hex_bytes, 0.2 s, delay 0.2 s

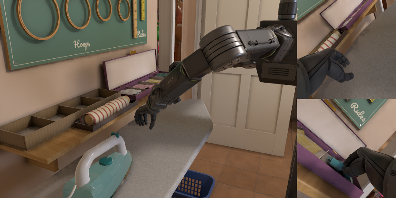R 149 350 1676, -55 78 29, -69 -62 37, 0, tips 13 35 103, 17 48 105, 3 48 105, -11 43 102, -23 45 92. L -4 413 960, -3 99 15, 59 14 -79, 26, tips 12 -20 104, 18 -59 105, 3 -59 105, -11 -59 102, -24 -60 92. Base. Camera 1366, 0 30 95, 100 0 0

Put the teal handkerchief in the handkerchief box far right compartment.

8057F783B8DB80D805FFF800800800800800800800800800800800800800800800800800800800800800AD4800800800800800800800800800800800800800800800800800800
